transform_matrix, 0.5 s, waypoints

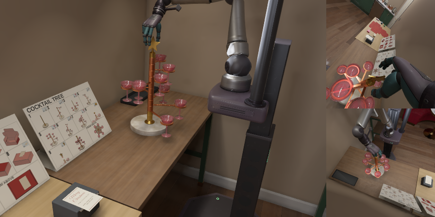R 503 11 493, 0 0 -100, 13 99 0, 72, tips 15 4 125, 24 90 126, 6 92 126, -10 40 67, -21 39 60. Base. Camera -151 1326 775, 37 -84 -41, -90 -42 6
matrix: -0.992 0.130 -0.002 0.503 0.130 0.992 0.004 0.011 0.002 0.004 -1.000 0.493; gripper: 0.072; thumb: 0.015 0.004 0.125; index: 0.024 0.090 0.126; middle: 0.006 0.092 0.126; ring: -0.010 0.040 0.067; little: -0.021 0.039 0.060
base: 0.000 0.000 0.000

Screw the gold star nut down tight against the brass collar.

matrix: -0.985 -0.170 -0.002 0.502 -0.170 0.985 0.004 0.011 0.001 0.004 -1.000 0.493; gripper: 0.038; thumb: 0.015 0.021 0.125; index: 0.024 0.073 0.126; middle: 0.006 0.072 0.126; ring: -0.010 0.040 0.066; little: -0.021 0.039 0.059
